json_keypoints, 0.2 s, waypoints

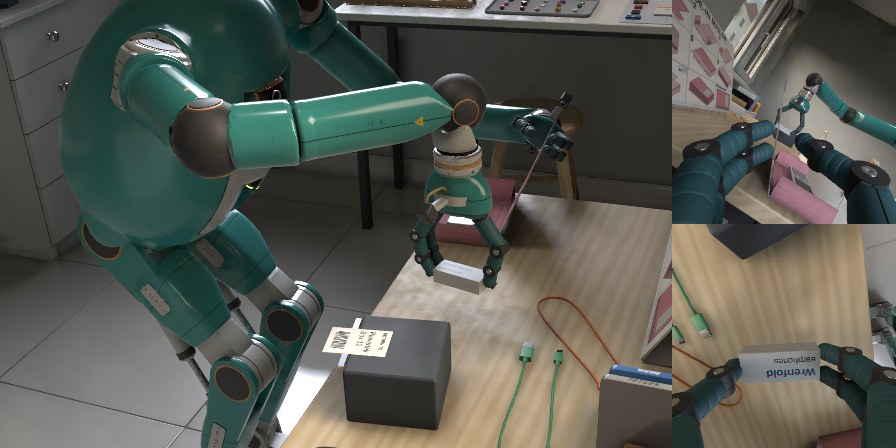R 588 -297 82, 0 0 -100, -98 21 0, 65, tips 0 -44 146, 12 38 147, -12 38 147. L 591 157 81, 20 -93 31, -87 -3 48, 19, tips 0 19 145, 12 -17 147, -12 -17 147. Base. Camera 915 -1310 725, -39 79 -47, 91 41 -8
{"right": {"points": [587.6, -296.8, 201.9, 629.5, -305.3, 82.0, 546.4, -287.8, 81.9], "thumb": [0.0, -44.5, 145.5], "index": [11.5, 37.5, 146.6], "middle": [-11.5, 37.6, 146.6]}, "left": {"points": [567.6, 269.0, 44.8, 574.6, 156.7, 90.8, 608.3, 157.8, 72.2], "thumb": [0.0, 18.5, 145.4], "index": [11.5, -17.3, 146.8], "middle": [-11.5, -17.0, 146.5]}, "base": [0.0, 0.0, 0.000]}

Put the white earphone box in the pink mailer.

{"right": {"points": [581.5, -269.3, 203.2, 614.1, -281.1, 83.0, 547.8, -257.0, 83.4], "thumb": [0.0, -34.4, 144.8], "index": [11.5, 28.6, 145.6], "middle": [-11.5, 29.2, 145.7]}, "left": {"points": [567.6, 269.2, 45.2, 574.5, 156.9, 91.1, 608.2, 158.0, 72.5], "thumb": [0.0, 19.4, 145.4], "index": [11.5, -16.9, 146.7], "middle": [-11.5, -17.1, 146.5]}}
